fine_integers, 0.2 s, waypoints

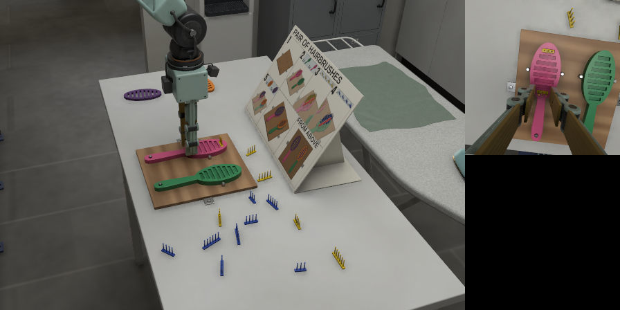R 853 120 929, 0 0 -100, 0 -100 0, 34. Base. Camera 577 -1039 1779, 26 76 -60, 95 -32 1
85327,11999,92932,-31415,23,37,3357,0,0,0

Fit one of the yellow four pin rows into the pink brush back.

85411,11945,94432,-31417,25,46,3352,-1,-6,-2
